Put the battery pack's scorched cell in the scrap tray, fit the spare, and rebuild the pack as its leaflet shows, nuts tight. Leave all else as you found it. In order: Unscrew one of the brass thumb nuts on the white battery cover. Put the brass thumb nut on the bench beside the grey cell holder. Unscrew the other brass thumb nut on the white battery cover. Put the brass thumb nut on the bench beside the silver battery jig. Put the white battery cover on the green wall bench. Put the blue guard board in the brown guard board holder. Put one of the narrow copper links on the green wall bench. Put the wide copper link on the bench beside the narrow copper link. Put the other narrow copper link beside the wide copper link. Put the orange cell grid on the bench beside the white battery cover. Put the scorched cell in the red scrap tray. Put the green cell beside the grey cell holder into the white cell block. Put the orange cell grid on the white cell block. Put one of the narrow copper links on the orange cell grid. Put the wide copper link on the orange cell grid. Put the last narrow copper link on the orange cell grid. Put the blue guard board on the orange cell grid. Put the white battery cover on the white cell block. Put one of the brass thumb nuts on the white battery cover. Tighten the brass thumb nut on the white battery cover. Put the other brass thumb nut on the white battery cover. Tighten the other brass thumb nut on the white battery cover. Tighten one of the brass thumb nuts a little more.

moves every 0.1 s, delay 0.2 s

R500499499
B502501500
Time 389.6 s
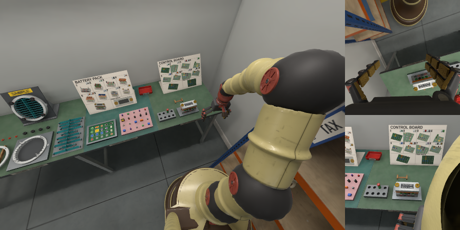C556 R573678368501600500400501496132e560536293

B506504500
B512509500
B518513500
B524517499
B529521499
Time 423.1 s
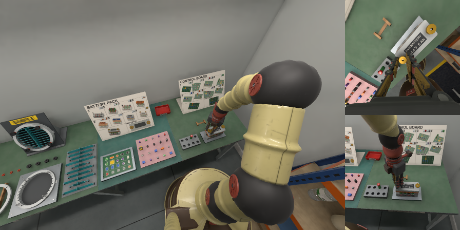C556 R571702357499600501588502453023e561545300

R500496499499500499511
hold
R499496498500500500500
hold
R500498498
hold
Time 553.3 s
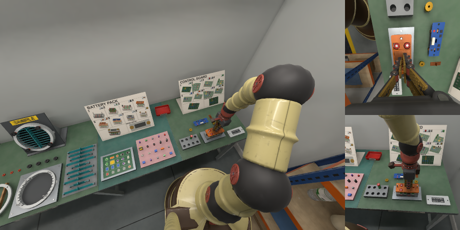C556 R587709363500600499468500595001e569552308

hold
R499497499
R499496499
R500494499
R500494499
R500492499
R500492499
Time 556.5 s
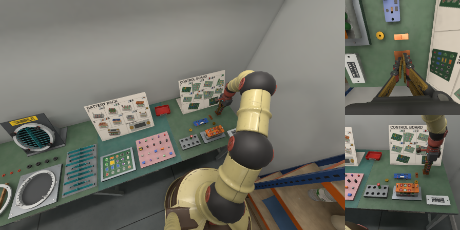C556 R605721411499600499468501595001e580580337

R499512498
R499505498
R499503497
R499501498
R499500499
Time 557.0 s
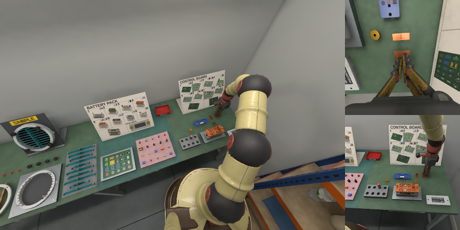C556 R605728411500600499468500595001e581584338

hold
hold
hold
R499498499500500500514
R499498499500500500507
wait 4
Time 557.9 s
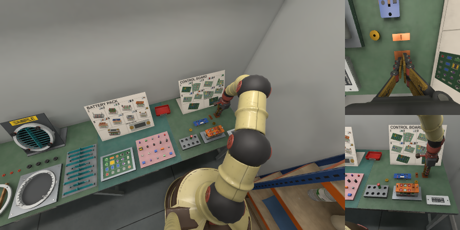C556 R605728411500600499468501595001e581585339

hold
hold
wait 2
R499493499
R499487499
R500481498
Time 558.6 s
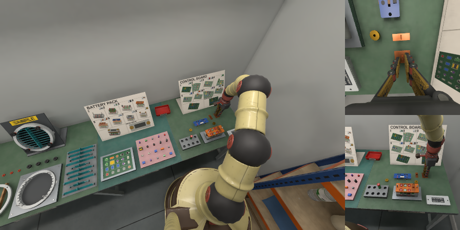C556 R605728411500600499468501595013e581584339

R500480496
R501477494
R502475491
R502473487
R499474481
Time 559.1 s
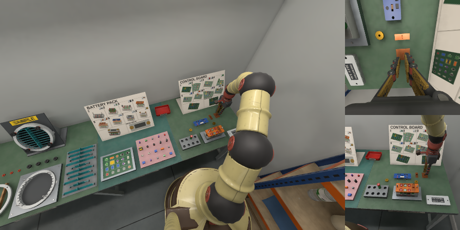C556 R605719409500600500468500595013e580577334

R494476473
R489478466
R485480460
R483480456
R483481455
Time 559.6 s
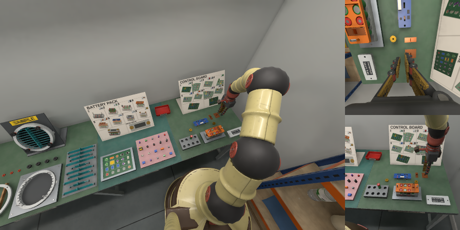C556 R603708397500600500468500595013e577564323

R483482456
R485487459
R488492462
R491498466
R492501470
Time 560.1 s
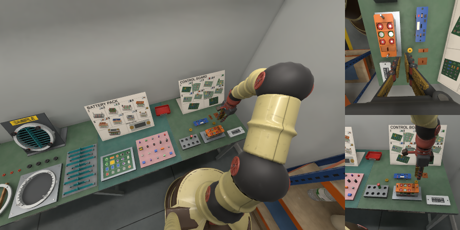C556 R596700376500600500468500595013e572551308

R494506478
R497509487
R499510495
R500510498
R500507499
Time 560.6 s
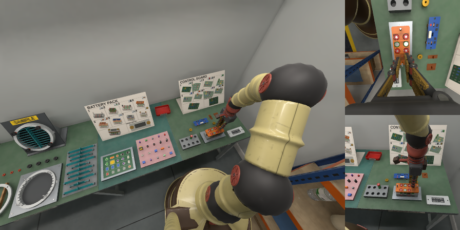C556 R593703366500600500468500595013e571550306

hold
R499499499
hold
R499499499
hold
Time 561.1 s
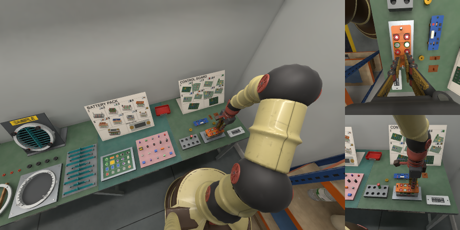C556 R593706365500600499468501595013e571552307

hold
R500500499
R500502499
R500503499
R500504500
R500504500
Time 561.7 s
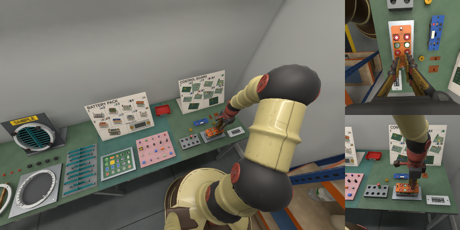C556 R593707365500600499468501595013e572552308

R499504499
R499502499
hold
R500499499
hold
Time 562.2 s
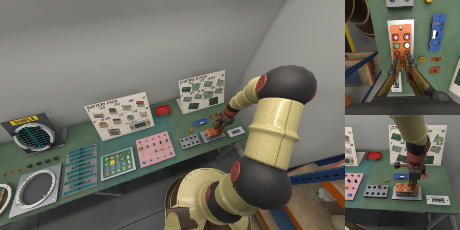C556 R593709366500600499468501595013e572554309

hold
R499499499500500500494
R499499499500500500494
R500499499500500500494
R500499499
R500498499500500500492
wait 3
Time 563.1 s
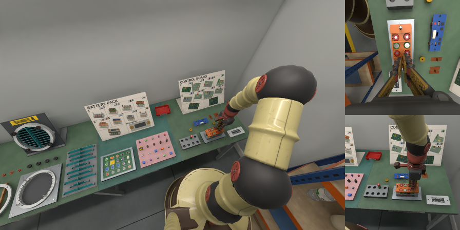C556 R593709365500600499468501595002e572554309

hold
hold
R499497499
R499496499
R499495499
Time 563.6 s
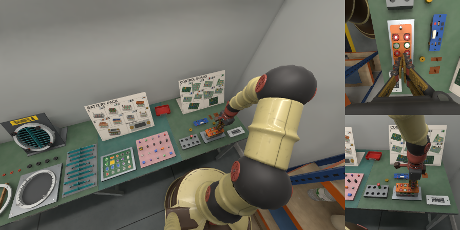C556 R593709365500600499468501595001e572554309

R500494499
R500492499
R500492499
R499493500
R499495500
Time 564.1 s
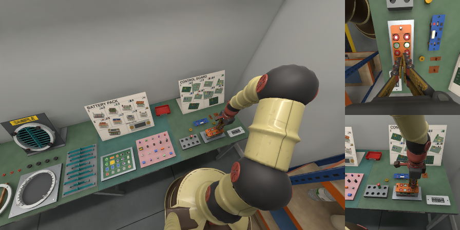C556 R593707365500600499468501595001e572552307

hold
hold
R500499498
hold
hold
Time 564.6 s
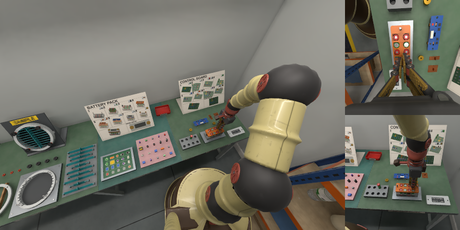C556 R593706366500600499468501595001e572552307

R499492499
R500486500
R501482503
R504485507
R511489520
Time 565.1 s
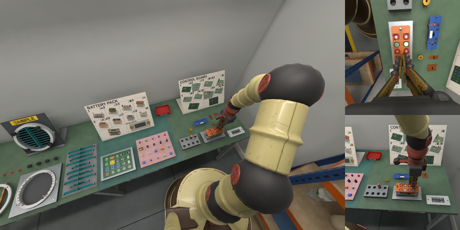C556 R593702366500600499468501595001e571550305

R517494531
R521499541
R523501546
R523501548
R523501548
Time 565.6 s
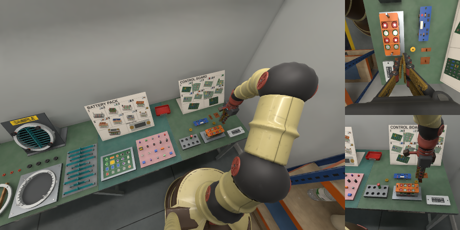C556 R601700382499600498468502595001e575555314

R521503545
R520506542
R517513537
R514520532
R511525526
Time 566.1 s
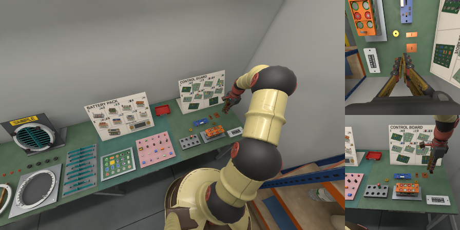C556 R612704405499600498468502595001e582569328

R508528521
R505529513
R503528507
R501526502
R500523500
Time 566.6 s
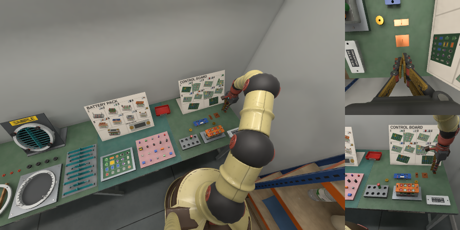C556 R616718415499600498468501595001e585583337

R499517499
R499511499
R499505499
R499503498
hold
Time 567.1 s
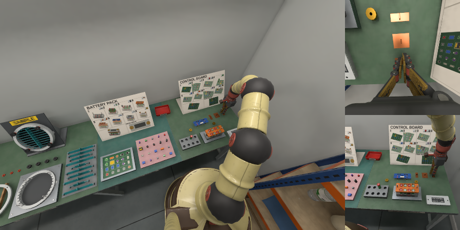C556 R616727415499600499468501595001e586589340

R500500499
hold
hold
hold
hold
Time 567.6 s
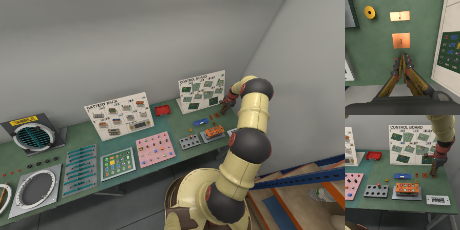C556 R617728415500600499468501595001e587590340

R499498498500500500514
R499498499500500500507
R499498499
hold
hold
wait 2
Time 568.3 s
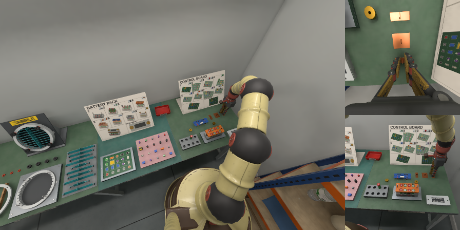C556 R616728415499600499468501595013e587590340

hold
R499492498
R499486498
R499482498500499500500
R498483497500497500540
R498484496500492500540
R498484495500488500540
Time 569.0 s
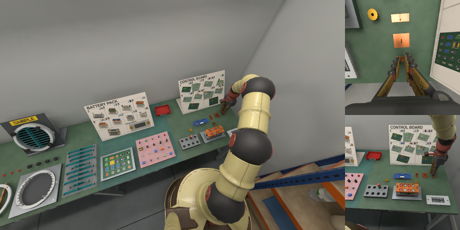C556 R616723415499600499467501594013e586586339

R498484493500484500540
R497485492500482500540
R497484491500482500540
R498485491500482500540
R498485491500481500539
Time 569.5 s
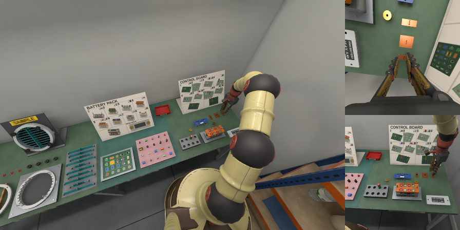C556 R615716412500600499445500584029e585580335

R497487491499481500500
R495489490500481500500
R493492489500481500500
R492493488500481500500
R492494489500481499500
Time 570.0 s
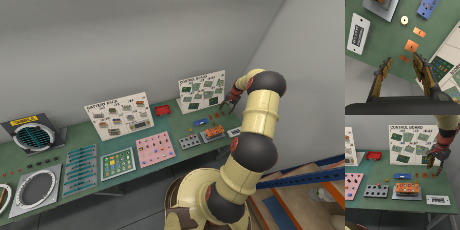C556 R614711408500600499421500561072e583574331

R492495489500480499500
R492496488499480500500
R493495488500481500500
R493495488500481500500
R493494488500481500500
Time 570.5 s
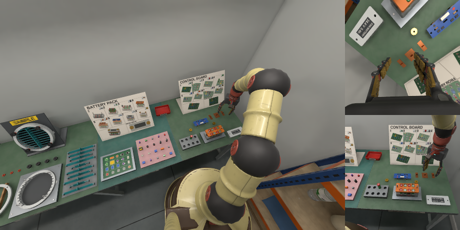C556 R610709403501600499405501530072e581569328

R493494488500480500500
R492495488500480500500
R492495488499481500500
R492495488499481500500
R492494489500481500500
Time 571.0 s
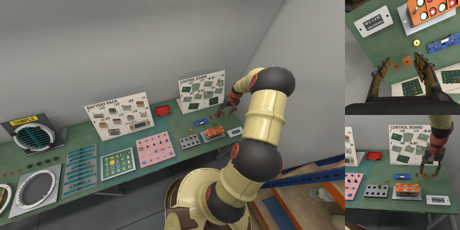C556 R606707397501600500400501495072e579565324

R492495488500480500500
R493494488500480500500
R492494487500481500500
R492494488500481500500
R491495488500480500500
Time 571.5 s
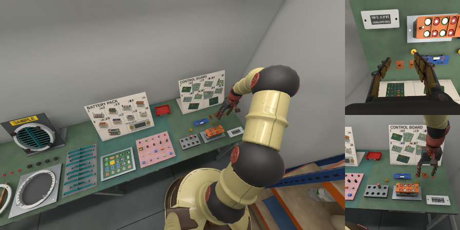C556 R603705392501600500408501462072e577561320

R492495488500480500500
R492495488500481500500
R493494488499481500500
R492494488499481500500
R492494489500480500500
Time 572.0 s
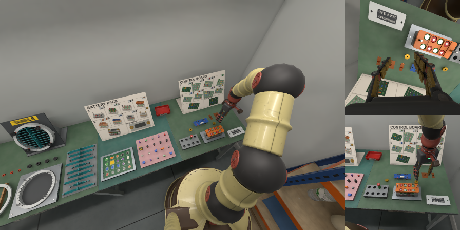C556 R599703386501600501426501433072e575558316

R492495488500480500500
R492495488500481500500
R492495488500481500500
R492494489500481500500
R493495488500481500500
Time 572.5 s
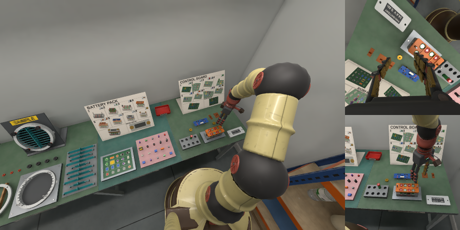C556 R595701380501600501454501411072e572554312

R492496487500481500500
R491498485500481501500
R490500484499481500500
R490501483500481500500
R489501482500481500500
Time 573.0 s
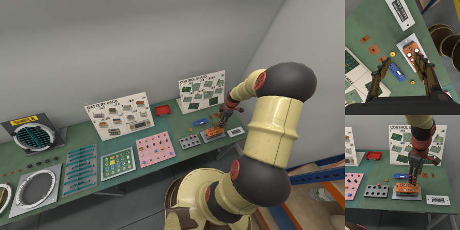C556 R591700374500600501486501401072e570551308

R489500483500482500500
R490499484499483500500
R493499490500489500500
hold
hold
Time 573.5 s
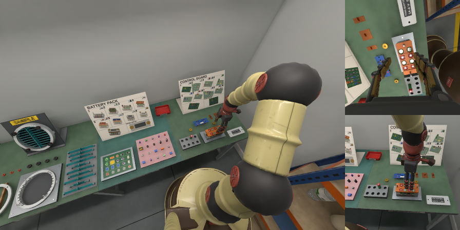C556 R587701366501600501518501402072e568549304

hold
hold
R496500493500494500500
R492502489500489500500
R493506489500490500500
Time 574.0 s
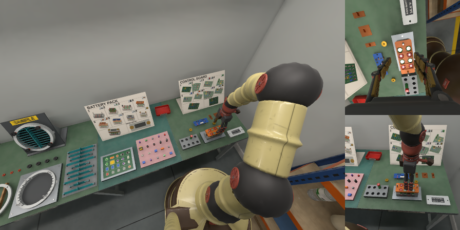C556 R586701365501600501519501402072e568549304

R496508494500494500500
R499510497
R501510499
R501506499
R500503499
